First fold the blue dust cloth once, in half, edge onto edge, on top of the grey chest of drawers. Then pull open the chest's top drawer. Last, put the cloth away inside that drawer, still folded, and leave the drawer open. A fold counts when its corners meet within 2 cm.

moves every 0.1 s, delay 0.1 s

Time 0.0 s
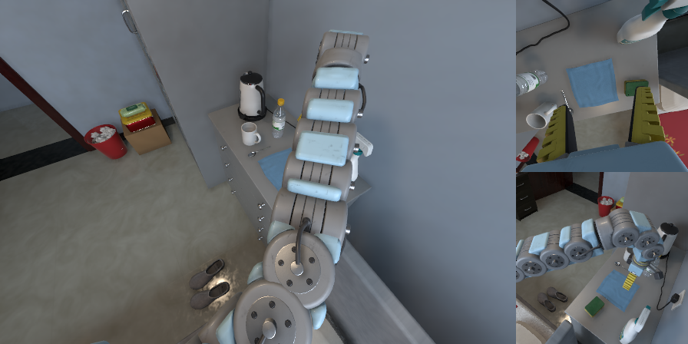C555 R553615375500600500551500414092e537554320

hold
R500499500
R500495500e500495500
R499490500e500490500
R500485500e500485500
R500481500e500481500
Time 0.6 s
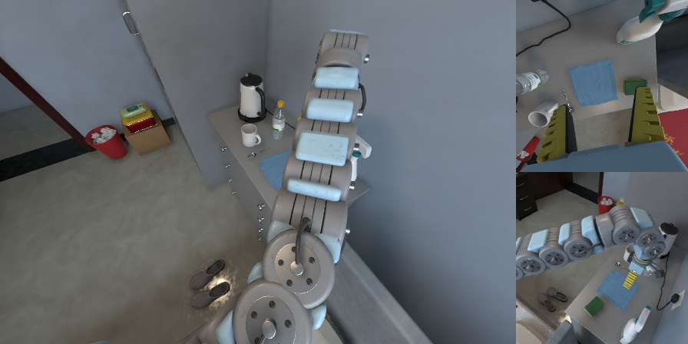C555 R553615375500600500551500414092e537555320

R500477500e500477500
R500473500e499474500
R500476500e499476500
R500481500e500481500
R500481499e500480500
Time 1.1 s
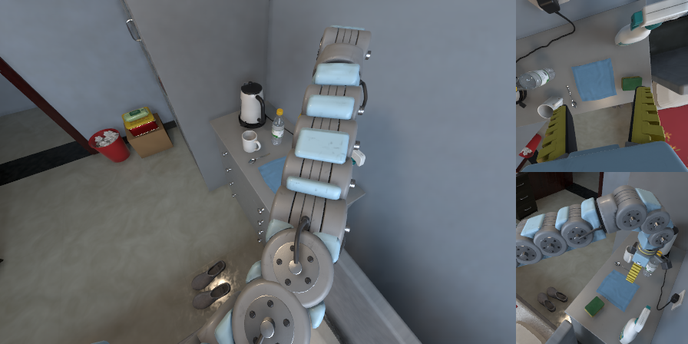C555 R553613375500600500551500414092e537553320

R500480500e500480500
R500480500e500480500
R500481500e500481500
R500482500e500482500
R500482500e500482500
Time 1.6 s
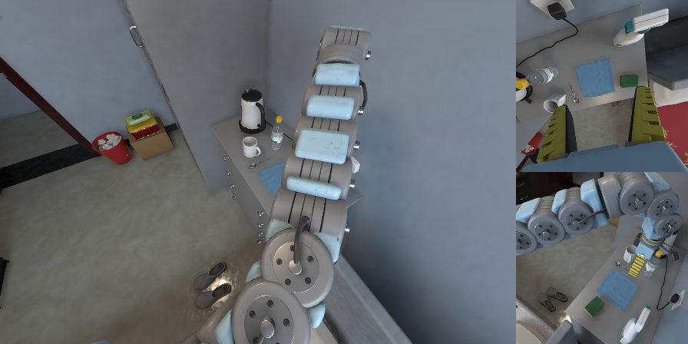C555 R553614375500600500551500414092e537553320

R500480500e500480500
R500479500e500479500
R500480500e500480500
R500481500e500480500
R500481500e500481500
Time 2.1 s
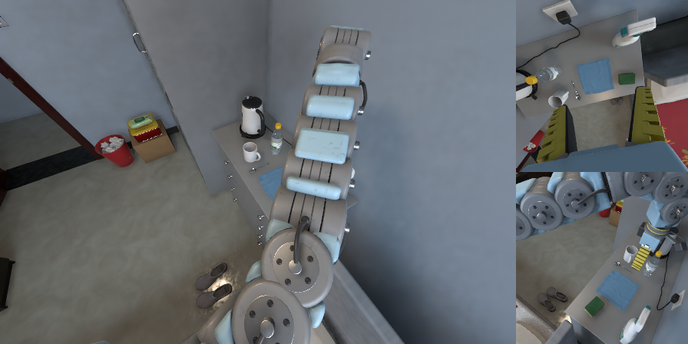C555 R553614375500600500551500414092e537553320

R500482500e500482500
R500482500e500481500
R500481500e500480500
R500480500e500481500
R500482500e500482500
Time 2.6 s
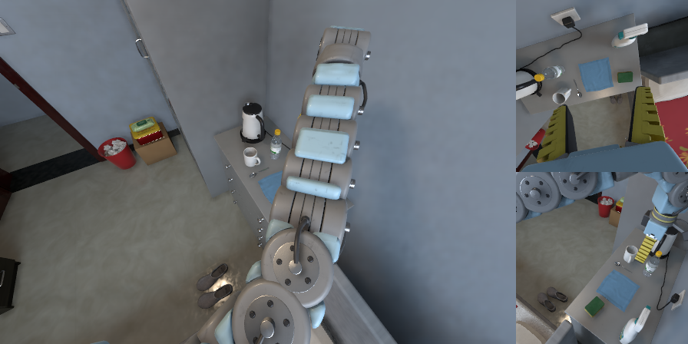C555 R553614375500600500551500414092e537553320

R500485500e501485500
R500490500e501489500
R500496500
hold
hold
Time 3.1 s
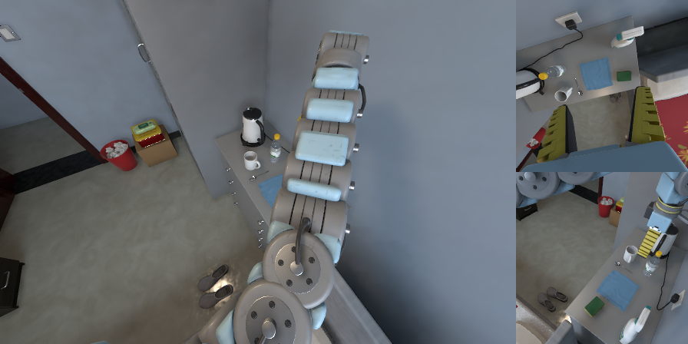C555 R553616375500600500551500414092e537554320

hold
R500499500
hold
R501504500501499501500
R502510500502498504493
R503520499504496507500e518517491
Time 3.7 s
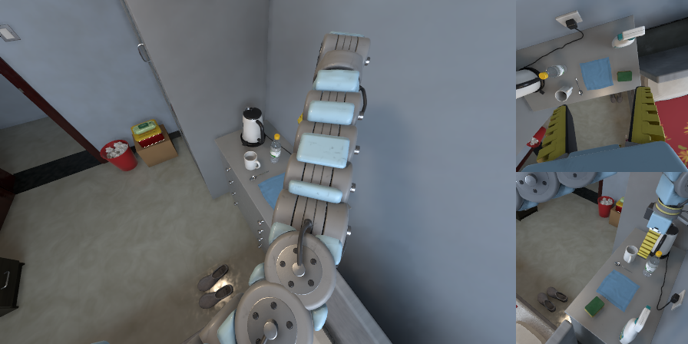C555 R553617375499600501552501415092e538555320

R505529499506494510491e525522487
R505536494505492509500e524531485
R504541490504491504492
R502544484502490501500
R501544481502489498492
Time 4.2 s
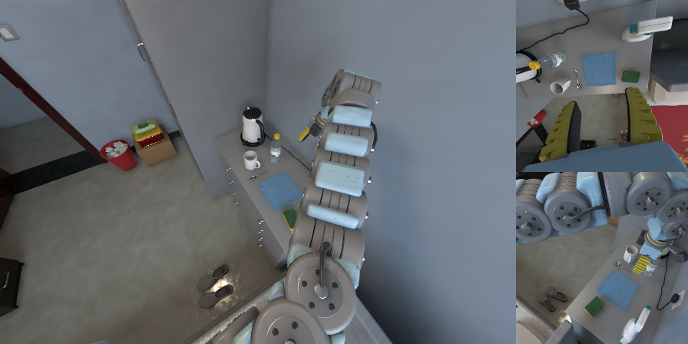C555 R555635371486599506563513423072e548569314

R501546479502489497500
R500545478501490497492
R501545479501490497500
R501544479501489497493e499516481
R501536482501491497500
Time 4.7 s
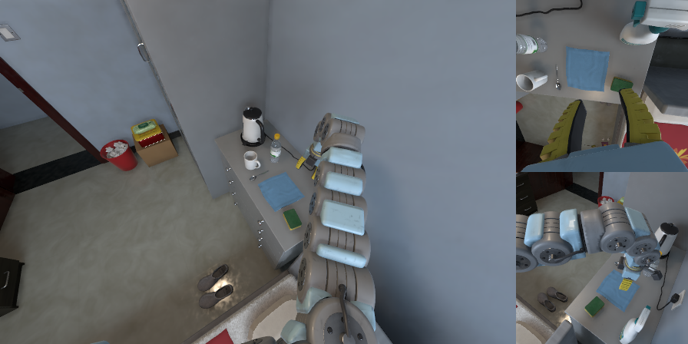C555 R555661360490599504578511438055e548588303

R500523486501495497500
R499517487500496498500
R499515489500496498500
R499515490500496499493e499493497
R496515489499496499500e496482503
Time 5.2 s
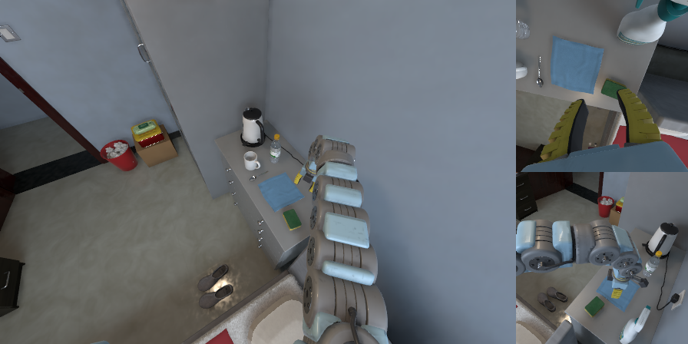C555 R554675352493600504584508447049e548592297

R499509492e494479508
R499507492500499499500e492480509
R500505494500498499500e491483509
R499507492499498499500e491490508
R499507493499498498500e491495506
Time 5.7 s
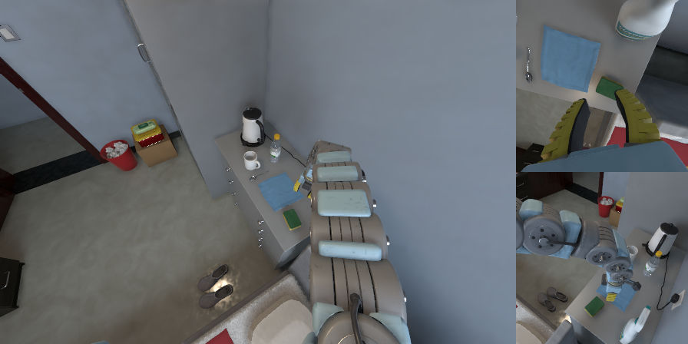C555 R554680348494600503587506451046e545583300

R498508493e492498505
R499508494500498499500e494499504
R500508494499498499494
R499506496
R499502499
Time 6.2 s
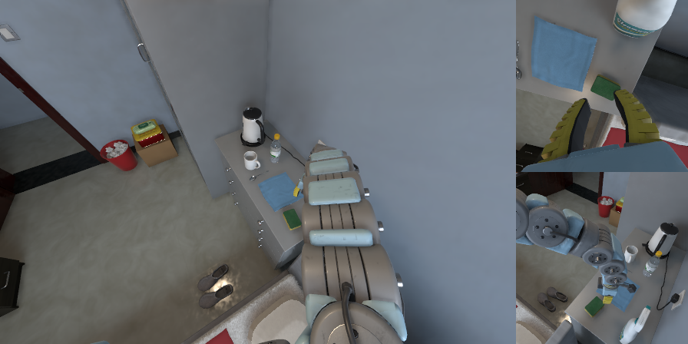C555 R554684344496600501588504453041e542582302

hold
hold
hold
R500500500500499500500
R499500500
R497500501500499500500
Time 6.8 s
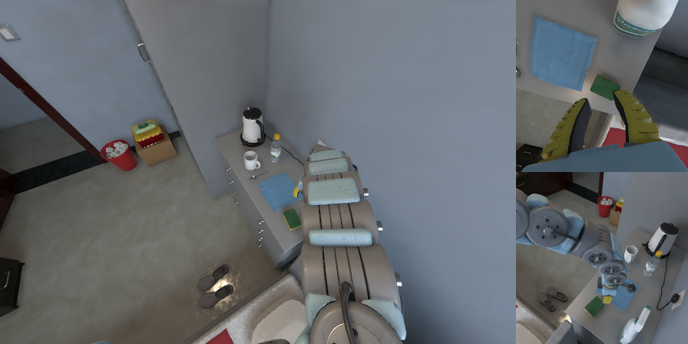C555 R554685344496600501589504454041e542582302

R495500504500498500500
R492500506500497500500
R490500507500496501500
R489500508500495501500
R488500509500494500500e496506502
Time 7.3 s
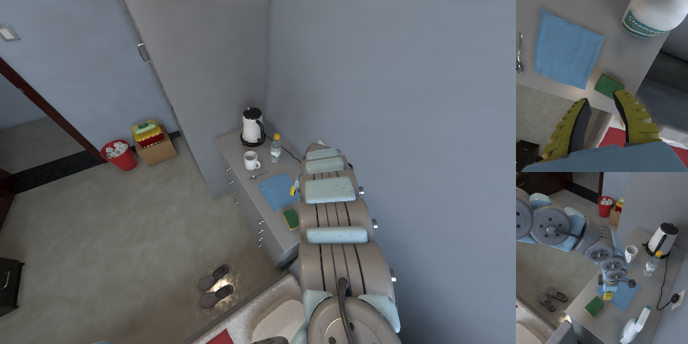C555 R550685346495600501591504459041e540583304

R486500511501494500500e496508501
R484501511501494501500e495507503
R483500513501493501500e494506505
R483499514501492500500e493508506
R483499515501492500500e493509505
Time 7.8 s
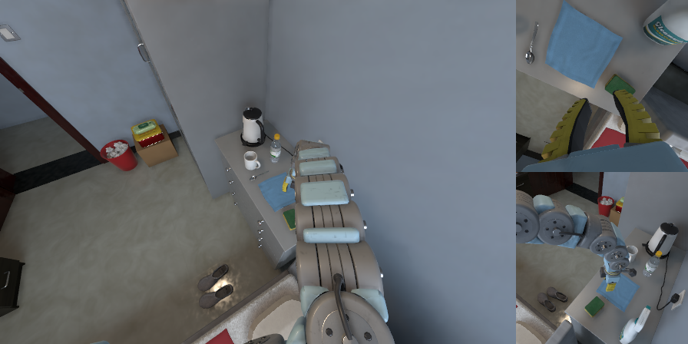C555 R541685353495600501596505471041e537586306

R482499514501492500500e492509506
R483498516501492499500e491511506
R484497517502492499500e491511506
R485498515502493499500e491512505
R486497516502494498500e490513503
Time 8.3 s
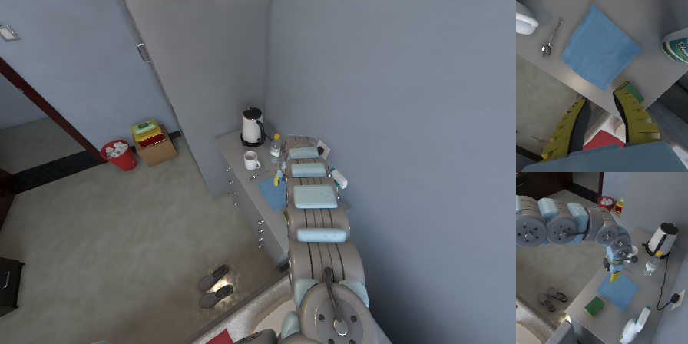C555 R532683361496600502599504486041e532591309

R487497516502495498500
R490498514502495498500
R494497514502496497500
R495497512501497496500
R496497510501498496500
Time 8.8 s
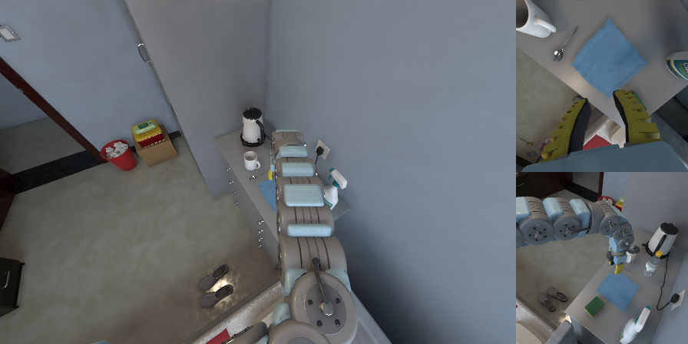C555 R526682370501600505600499496041e526595313

R499498508501500496500
R501499505501502496500
R502500503500502496500
R505502499499503497500
R507503497499504497500
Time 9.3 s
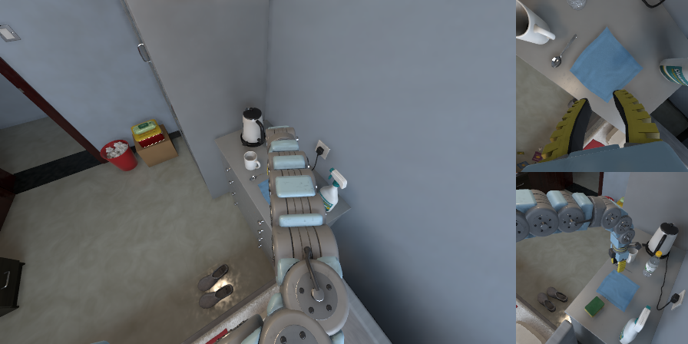C555 R526682373508600506600492494041e522593317

R509503494499505497500
R510501494500505499500
R514500493501504500500
R517500492501504501500
R517501490501504502500
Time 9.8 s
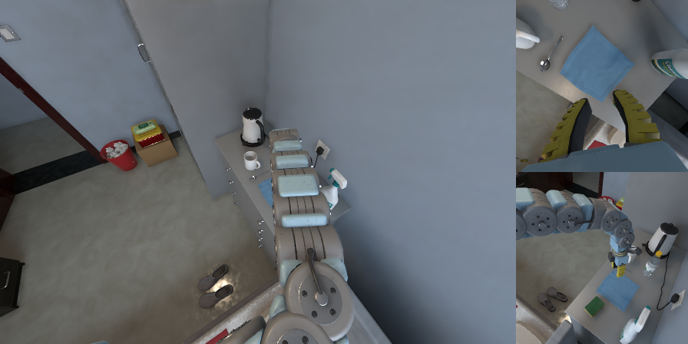C555 R533683369511599504598490486041e523592316

R518502487502504502500
R517504484501504502500
R515506481500505503500
R515507480500505503500
R515508478499505502500
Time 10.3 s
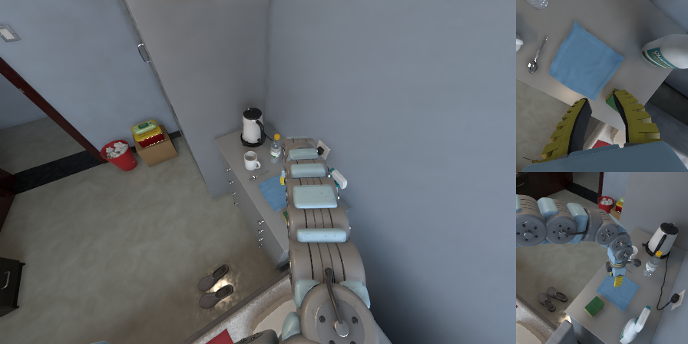C555 R542685361507600506597494477041e532591309

R513508477499505502500
R511508477499505502500
R511507478499505502500
R508507478498504502500
R507507478498504501500
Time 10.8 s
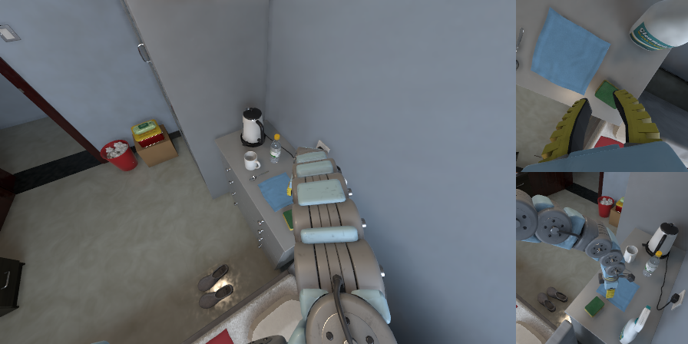C555 R549690348503600504595498468041e536587305

R505506481498503501500e498496501
R505505483498503501500e503501498
R503505484499503501500
R502505486499502501500e502499499
R501505489499502501500e502503499
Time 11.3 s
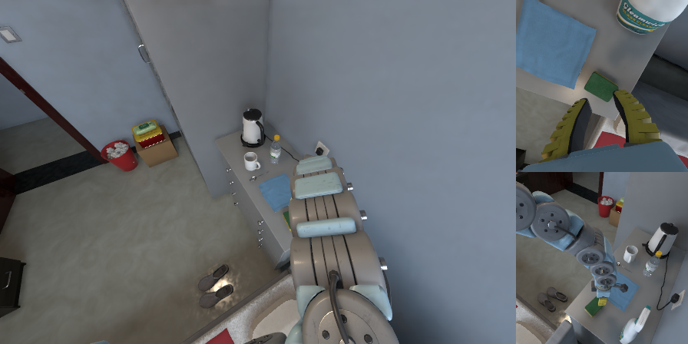C555 R552695338501600501593500462041e536587304

R499503492e501504499
R501500496e500501499
Re500501500
Re500502500
Re501502501
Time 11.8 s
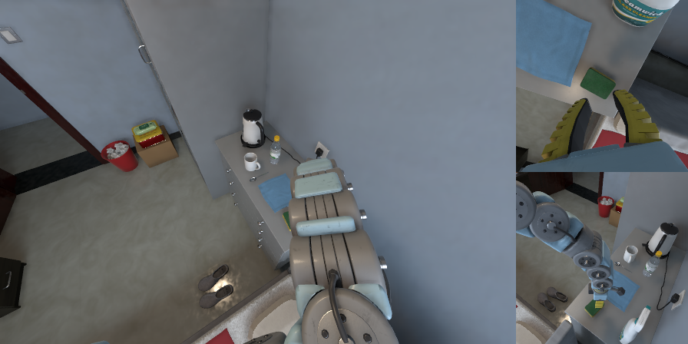C555 R552697335500600500592500461041e537587304

Re499501501
Re499500500
Re501502500
R501500499e501503499
Re501502500
